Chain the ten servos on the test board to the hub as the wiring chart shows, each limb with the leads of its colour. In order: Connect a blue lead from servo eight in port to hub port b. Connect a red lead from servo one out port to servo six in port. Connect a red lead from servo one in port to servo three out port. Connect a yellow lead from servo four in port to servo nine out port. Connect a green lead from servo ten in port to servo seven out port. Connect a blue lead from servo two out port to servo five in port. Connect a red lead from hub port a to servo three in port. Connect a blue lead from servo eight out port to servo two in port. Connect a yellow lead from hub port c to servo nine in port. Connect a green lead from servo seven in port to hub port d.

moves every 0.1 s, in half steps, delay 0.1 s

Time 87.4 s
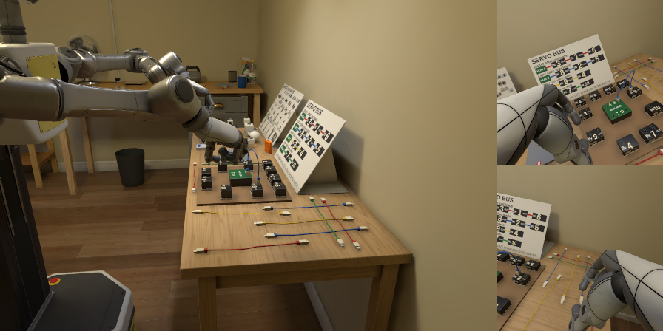C520 R487574464497591541600501505014t516529622i518572623m507547580r489543571e395520383 L454574589503596471401500487014t516471622i518428623m506453580r489457571e370527670

R455480601502494500500t500499500 L457564567526500503500
R455482599502494500500i500501500e544518530 L467578554522500503500
R455484597502494500500e548516536 L474590541518500502500
R460484588500494498500e548516536 L480600532514500502500
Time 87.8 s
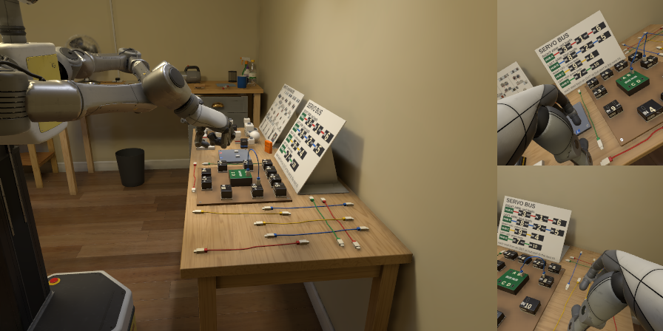C520 R478571484496591541600501509015t516529622i518573623m507547580r489543571e403524387 L445587603502599489401500487013t516470622i518429623m507453580r489457571e361528673

R464486576500494498500e544518536 L481604526512500502500
R473488555e533510528 L483596522508500501500
R481492536502498500500 L486582518506500499500
L490560513504500499500e497532496
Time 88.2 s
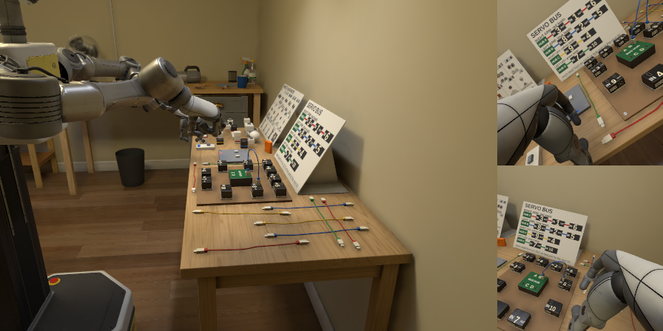C520 R471568501495591541599500512016t516528622i518573623m507547580r489543571e412527395 L442610610500600498401500487013t516470622i518429623m507453580r489457571e357541673

R496498503 L493538507
L496516503502500500500
hold
hold
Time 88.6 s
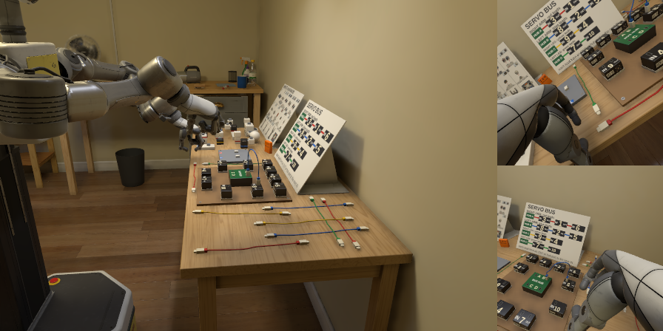C520 R470568502495591542599500512016t516528622i518573623m507547580r489543571e412527395 L440617612500600500401500487013t516470622i518429623m507453580r489457571e357544673

hold
hold
hold
R499498496 L501498496
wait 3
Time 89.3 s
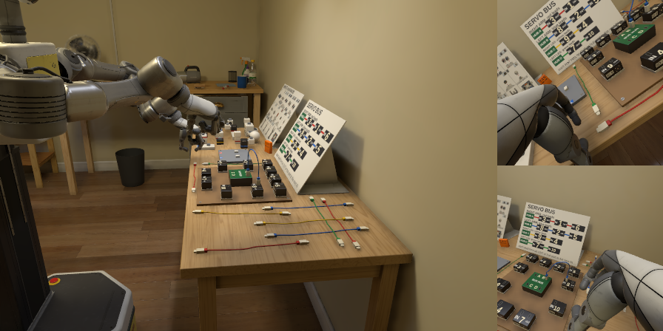C520 R470568502495591542599500512016t516528622i518573623m507547580r489543571e412527395 L441617611500600500401500487013t516470622i518429623m507453580r489457571e357544673

L501506492
L506514485
R498500500 L511526475
L514536470
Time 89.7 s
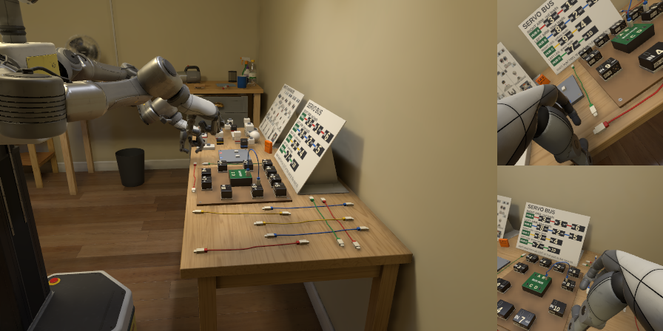C520 R470568502495591542599500512016t516528622i518573623m507547580r489543571e412527395 L442620609500600500401500487013t516470622i518429623m507453580r489457571e360547671

L511542475
L506540487
L501530494
L499518496
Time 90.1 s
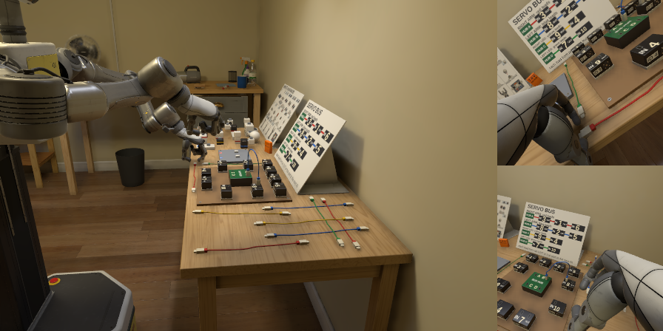C520 R470568502495591542599500512016t516528622i518573623m507547580r489543571e412527395 L444627605500600500401500487013t516470622i518429623m507453580r489457571e363554669

L498506500
hold
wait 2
L500500500
hold
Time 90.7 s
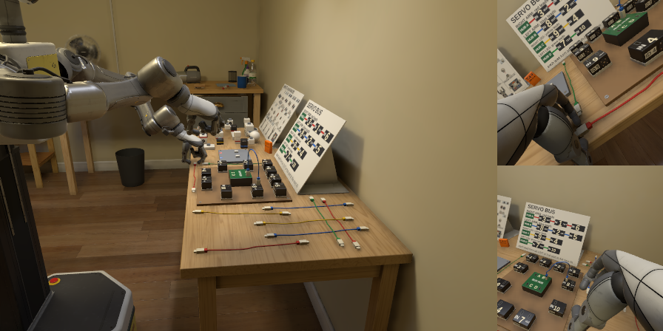C520 R470568502495591542599500512016t516528622i518573623m507547580r489543571e412527395 L444629605500600500401500487013t516470622i518429623m507453580r489457571e363556668

Lt500497500i500503500
Lt500498500i500503499m500500499
Lt501491498i502509497m500500497r500499498
Lt500499500i500501500m500499500r500500501
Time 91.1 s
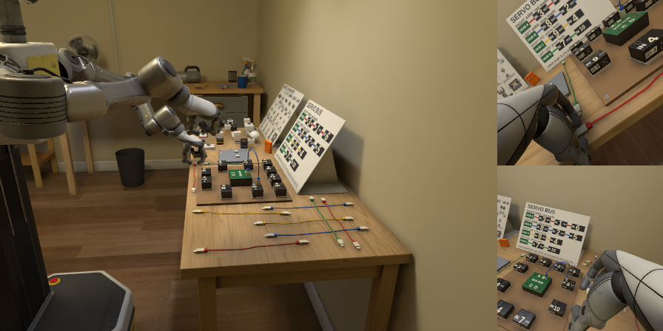C520 R470568502495591542599500512016t516528622i518573623m507547580r489543571e412527395 L444629605500600500401500487010t517468622i518431623m507453580r489457571e363556668

L498500500t500494499i501505499m500499500r500500499
Lt499503501i499497502m500500502r500500501
L498500500t500499501i500501501
Lt500497501i500503501
